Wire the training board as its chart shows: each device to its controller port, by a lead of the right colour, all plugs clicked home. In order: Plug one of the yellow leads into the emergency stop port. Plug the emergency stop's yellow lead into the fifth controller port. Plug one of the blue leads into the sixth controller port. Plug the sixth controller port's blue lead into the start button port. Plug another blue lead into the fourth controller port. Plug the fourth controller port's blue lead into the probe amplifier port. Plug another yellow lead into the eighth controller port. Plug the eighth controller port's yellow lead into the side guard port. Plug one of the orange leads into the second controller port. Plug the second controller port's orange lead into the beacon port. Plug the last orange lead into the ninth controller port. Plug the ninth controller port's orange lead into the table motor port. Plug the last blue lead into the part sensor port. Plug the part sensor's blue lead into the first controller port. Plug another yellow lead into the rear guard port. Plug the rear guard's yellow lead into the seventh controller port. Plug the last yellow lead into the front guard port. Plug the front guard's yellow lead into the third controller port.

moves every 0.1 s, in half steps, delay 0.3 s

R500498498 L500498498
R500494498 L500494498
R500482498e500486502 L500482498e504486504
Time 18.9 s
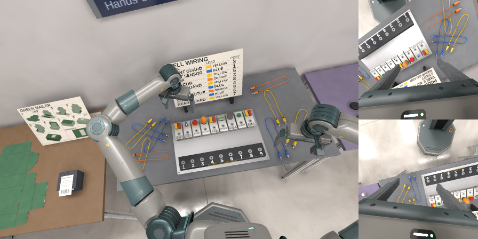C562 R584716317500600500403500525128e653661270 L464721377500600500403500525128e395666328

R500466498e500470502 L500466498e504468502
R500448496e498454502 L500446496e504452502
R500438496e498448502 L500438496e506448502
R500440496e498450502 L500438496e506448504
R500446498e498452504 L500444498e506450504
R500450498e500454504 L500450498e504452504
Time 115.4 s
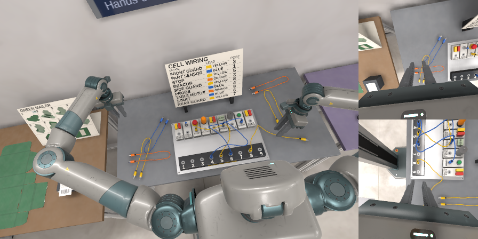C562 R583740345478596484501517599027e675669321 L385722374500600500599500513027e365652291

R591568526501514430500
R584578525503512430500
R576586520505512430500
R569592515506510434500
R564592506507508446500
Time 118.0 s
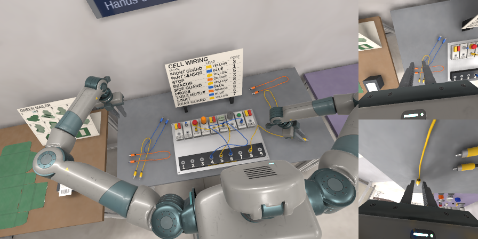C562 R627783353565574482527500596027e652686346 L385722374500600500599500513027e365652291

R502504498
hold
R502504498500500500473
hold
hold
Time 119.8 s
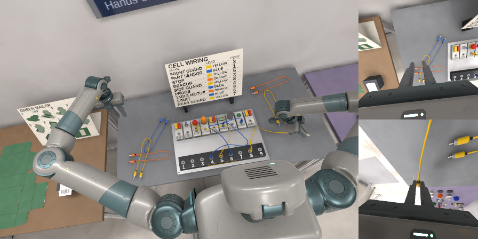C562 R624767353558580483525503597014e658677342 L386722374500600500599500513027e365652291

R364464521497492554500e486486512 Le501500504
R360470522497492556500e486492514
R360474522499492556500e486500514
R358476522501492557500e486510514
R358478522503492557500e486512514
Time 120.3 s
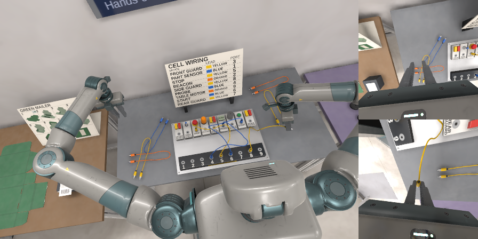C562 R598754357526594481518515597014e658670342 L386722374500600500599500513027e365652291

R358480522503492557500
R358482522505492555500
R358482522507492555500
R358484522509494556500
R358484524511494556500
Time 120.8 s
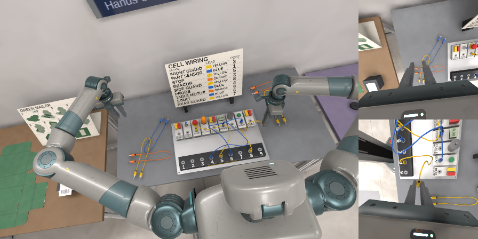C562 R568749362489598481504519598014e655671346 L386722374500600500599500513027e365652291

R360484524511494556500e476548517
R358484522513494556500e467552520
R358490522513496554500
R358504522514496550500
R370544520511498540500
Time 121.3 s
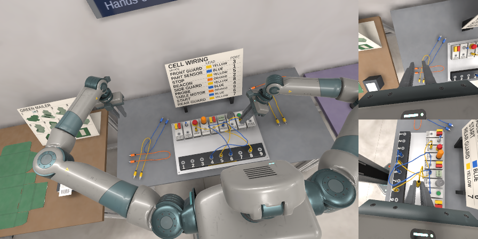C562 R538745368454587485492513599014e650679350 L385722374500600500599500513027e365652291

R387586514508500529500
R421612506e440588514
R449614502e453574506
R476590499
R488566496
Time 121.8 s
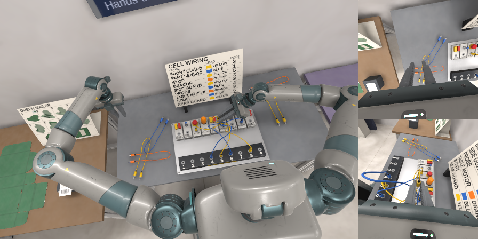C562 R510750372429569489486501599014e639694355 L385722374500600500599500513027e365652291

R496538498
R498520498
hold
hold
hold
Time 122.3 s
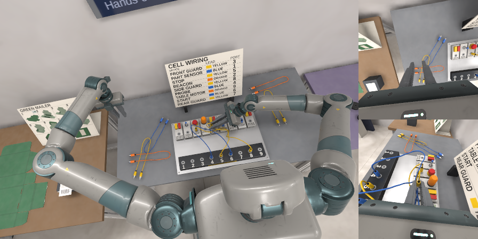C562 R503768373426567490487500599014e632705355 L385722374500600500599500513027e365652291

hold
hold
R502508498
R506514501
R512516504
R519508508
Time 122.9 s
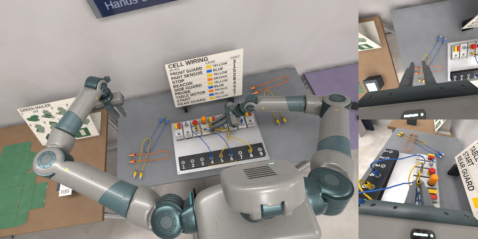C562 R503769373426567491487500599014e632706355 L385722374500600500599500513027e365652291

R523502511
R525500513
R519500510
R513500506
R506502501
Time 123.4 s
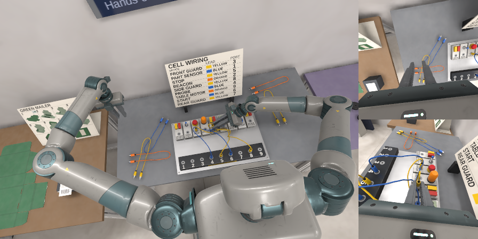C562 R505771374426567490487500599014e633707354 L385722374500600500599500513027e365652291

R504506499
R502512498
R502518498
R502524498
R502530498
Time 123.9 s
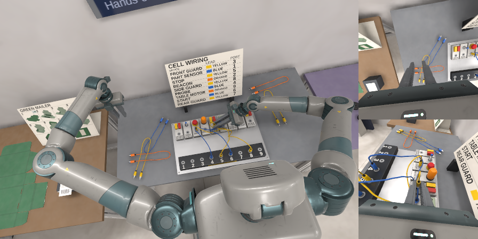C562 R507772376426567490487500599014e635707353 L385722374500600500599500513027e365652291

R502528498
hold
hold
hold
hold
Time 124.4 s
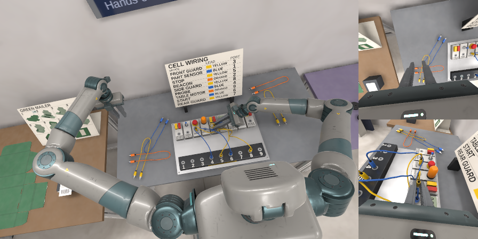C562 R507775376425566491487499599014e634710352 L386722374500600500599500513027e365652291

R502508498 L505508491
R502502498501500496510 L508520481500504502500
L511536465499516508500
L514546455498532516500
L517554446495548526500
R502498496 L519560442490558531500
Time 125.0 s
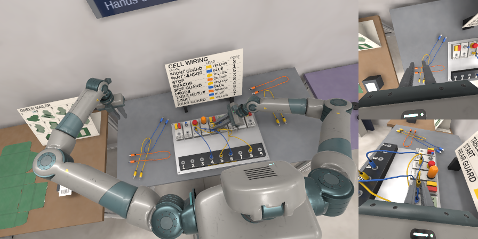C562 R507775376426566490487500599024e634710352 L386724373499600500599501512027e365653290

R510490497 L519562442486564534500e506502517
R522476499 L519562442482566534500
R540446503 L519562442480566534500
R554414505e548446490 L519562442476564533500
R560380508e554430489 L519562442473562535500
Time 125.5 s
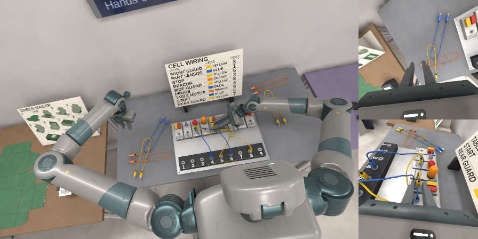C562 R508775376427567490487500599024e634709352 L389737362479598498595520474027e363655288

R562360508496502498503e554418489 L520562440469560534500
R565360510489510491500e545410492 L518564442465558534500
R573374513480520481500 L518564442462558531500
R584402519473530474500 L518564442460556531500
R598426525470536470500 L518564440458554531500
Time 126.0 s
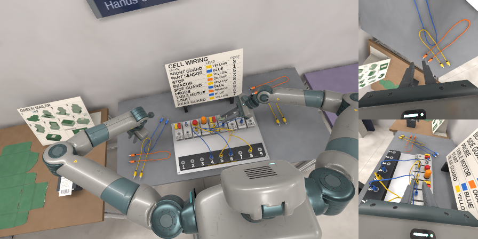C562 R519753378427568491488500599027e644697350 L393750350454588496565531430027e367657297

R608448526470540468500 L516564441456550533500
R613458529470542468500 L509566445454546530500
R617466529472544468500 L494566453460538525500
R617468531474544468500e523446479 L477562463469526518500e523566527
R617468531476546467500 L469550474483514510500e500556498
